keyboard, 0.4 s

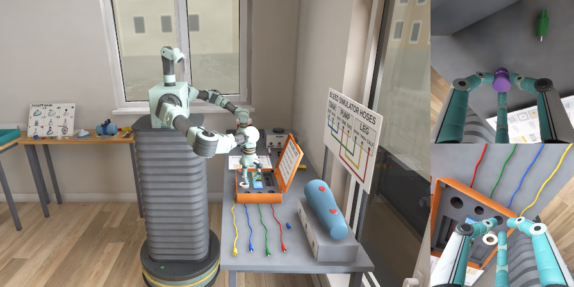R 147 689 1283, 0 100 0, -100 0 4, 21, tips 0 -18 147, 16 9 147, -16 10 147. L 184 783 1995, 0 100 0, 100 0 6, 32, tips 0 23 147, 21 -13 146, -22 -12 146. Base. Camera 828, -1 35 93, 100 3 0

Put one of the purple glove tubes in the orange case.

L> x17 thumb 0 -3 -1 index -3 3 -1 middle 3 2 -1
